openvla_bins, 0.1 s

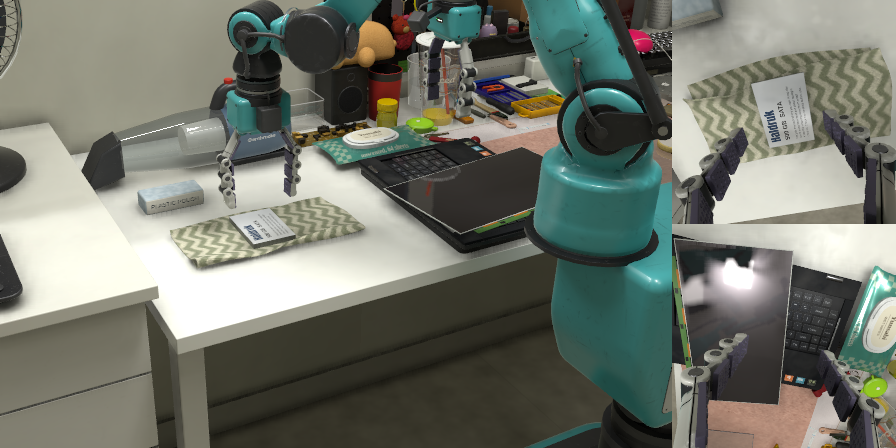R 184 -206 1497, -1 88 47, -46 -42 78, 80. L -115 -48 1381, -2 88 47, 89 -20 42, 87. Camera 672, 2 -88 -47

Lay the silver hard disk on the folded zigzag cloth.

128 128 128 128 128 128 177 128 133 130 128 128 128 191
